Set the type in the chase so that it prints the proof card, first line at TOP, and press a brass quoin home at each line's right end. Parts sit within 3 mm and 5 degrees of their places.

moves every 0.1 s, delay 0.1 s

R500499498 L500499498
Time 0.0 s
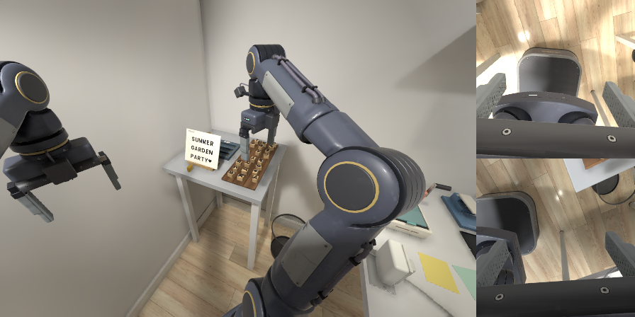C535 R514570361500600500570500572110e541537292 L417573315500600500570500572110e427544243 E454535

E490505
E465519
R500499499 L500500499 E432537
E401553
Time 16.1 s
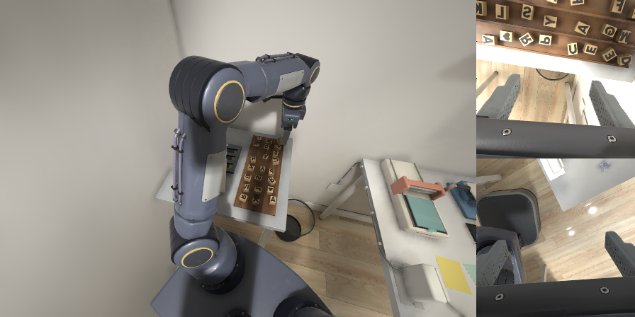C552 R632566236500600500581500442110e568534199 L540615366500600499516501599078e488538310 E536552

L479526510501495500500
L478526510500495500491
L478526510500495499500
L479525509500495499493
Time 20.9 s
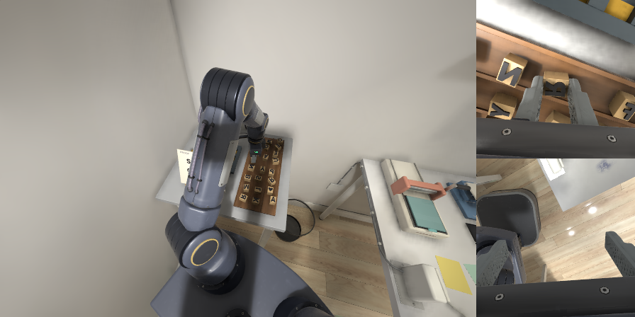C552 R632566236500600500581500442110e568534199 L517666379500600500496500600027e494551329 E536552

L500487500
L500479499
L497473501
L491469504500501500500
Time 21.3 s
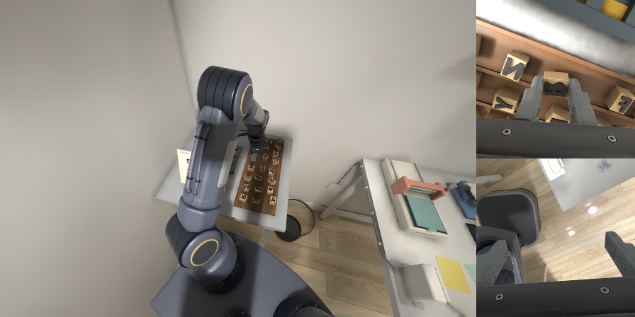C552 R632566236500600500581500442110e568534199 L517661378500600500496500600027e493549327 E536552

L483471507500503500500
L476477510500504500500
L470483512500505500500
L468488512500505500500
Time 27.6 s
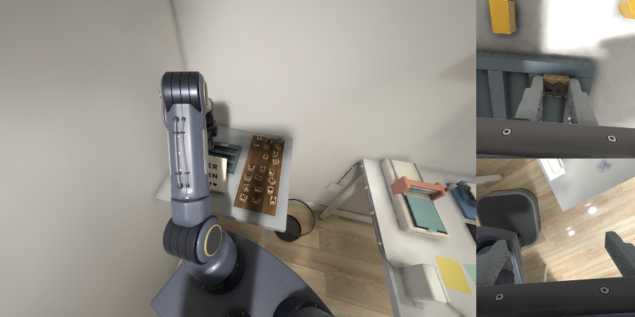C552 R632566236500600500581500442110e569534199 L464666399500600500524500597027e469557340 E536552

L499499499
hold
hold
hold
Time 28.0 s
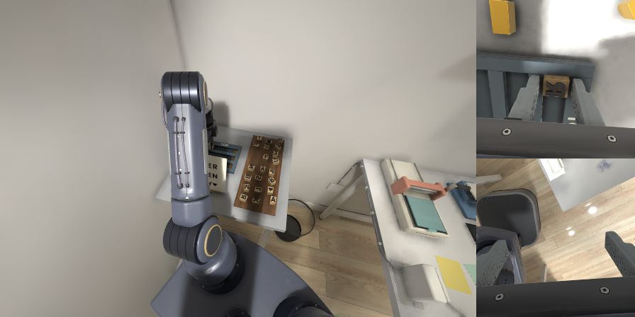C552 R632566236500600500581500442110e569534199 L464666399500600499524501597036e469557340 E536552

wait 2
L500496499
L501491499
L504485499501499500500
L510481499501497500500
L521483499500495500500
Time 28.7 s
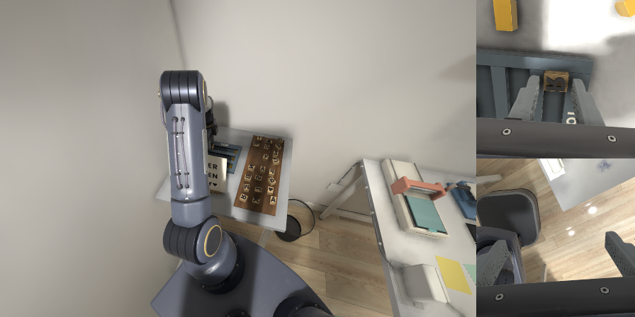C552 R632566236500600500581500442110e569534199 L465663399500600500524500597036e469555338 E536552

L530489500500492500500
L535493499500491500500e514498498
L537495498500490500500
L537496497500490500500
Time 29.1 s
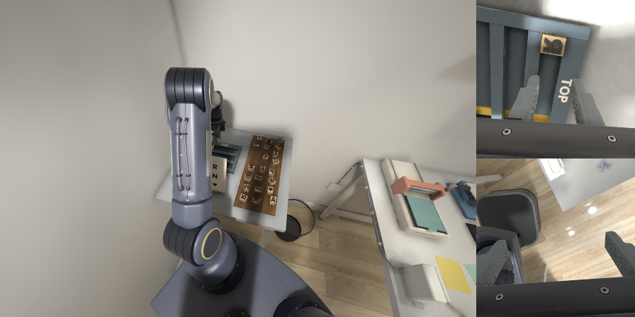C552 R633566236500600500581500442110e569534199 L476658399500600500514500599036e474553336 E536552

L538498498500490500500
L537498498500490499500
L537498498500490499500
L538498498500490500500
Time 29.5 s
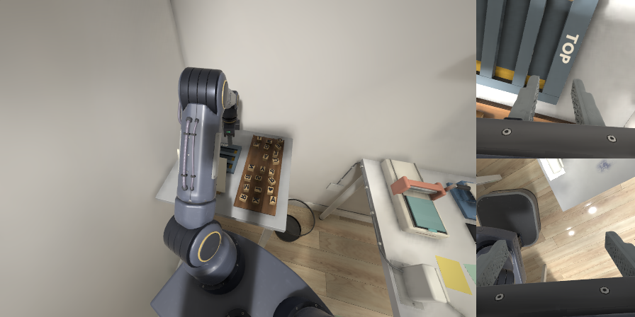C552 R632566236500600500581500442110e568534199 L493657398500600500497500600036e484553335 E536552

L538499499500491500500
L537500499500491500500
L536500499500490500500
L537500499500490500500
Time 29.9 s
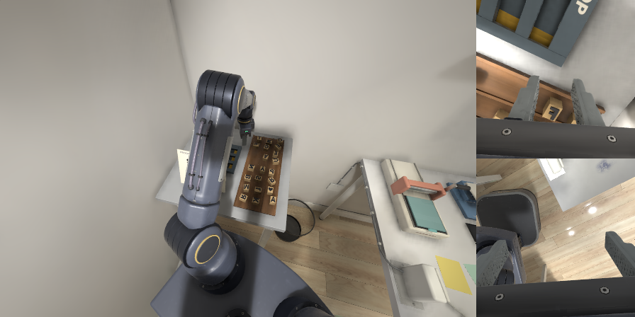C552 R632566236500600500581500442110e568534199 L510657398500600500483500599036e494556335 E536552

L536500499500491499500
L536500499501491499500
L536500499500490500500
L537500498500490500500
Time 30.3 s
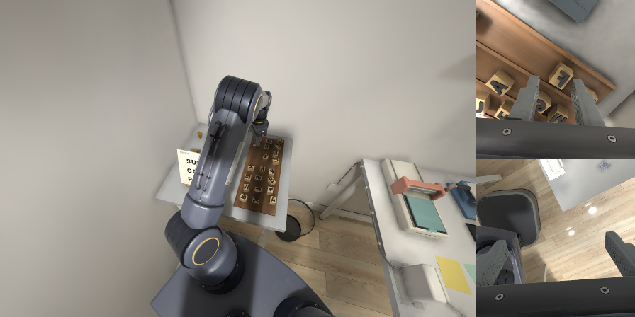C552 R632566236500600500581500442110e568534199 L525657398500600500470500595036e503560334 E536552

L536502498500491500500
L537504498500491500500
L535505499500491500500
L530507499501491499500
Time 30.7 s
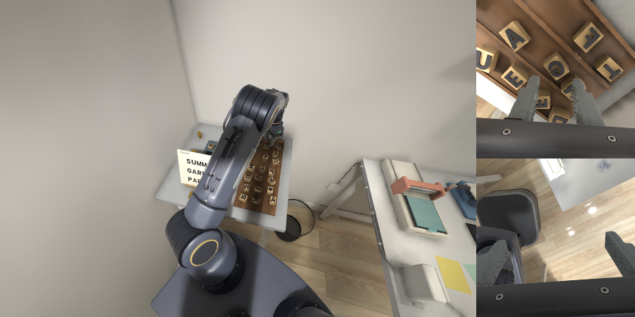C552 R632566236500600500581500442110e568534199 L539658398500600499458500591036e510564334 E536552

L525510499501493499500
L514514500
L505516501500499500500
L500513501
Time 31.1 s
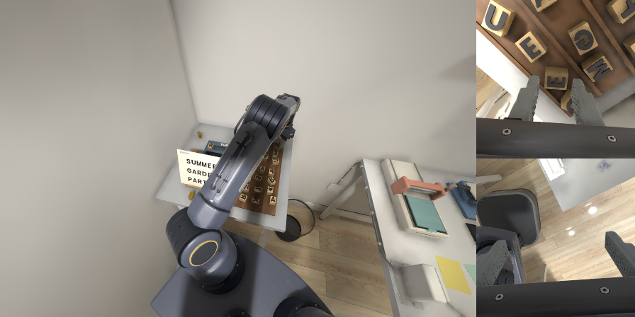C552 R632566235500600500581500442110e568534199 L549662398500600500450500586036e517570335 E536552

L500508500
hold
hold
hold
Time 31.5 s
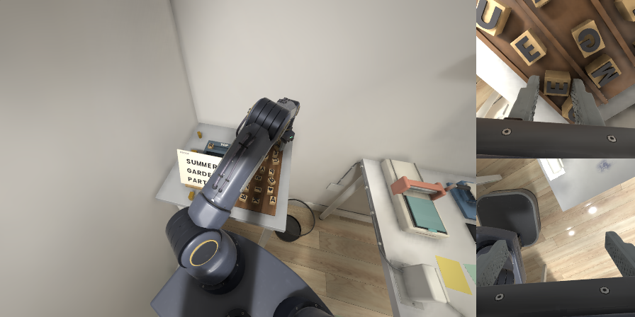C552 R632566235500600500581500442110e568534199 L550666398500600500449500586036e518573336 E536552

hold
hold
L498499500
hold
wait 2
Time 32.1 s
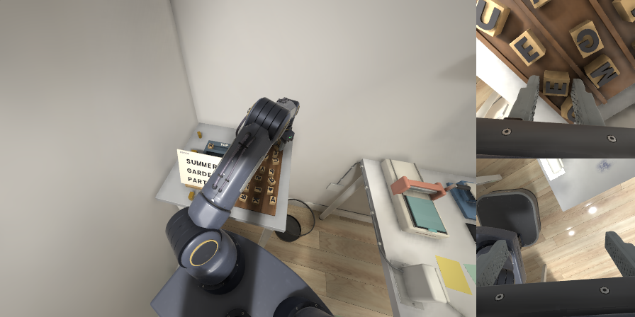C552 R632566235500600500581500442110e568534199 L550666398500600500450500586036e517572336 E536552

L499499499500500500487
hold
hold
hold
hold
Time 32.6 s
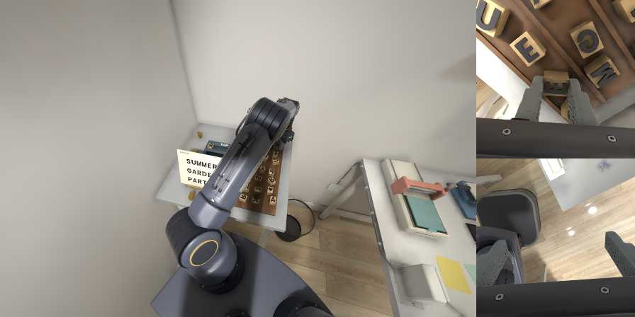C552 R632566235500600500581500442110e568534199 L550666398500600500450500586027e517572336 E536552

L499500500500500500495
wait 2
L499496500
L499491500
L499483500
L497477500
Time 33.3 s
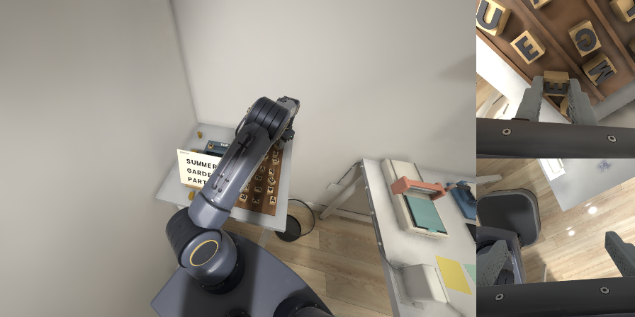C552 R632566235500600500581500442110e568534199 L549664398500600500449500586027e517572335 E536552

L486479500500504499500
L474485500500507499500
L466492500499509500500
L465495500500510501500
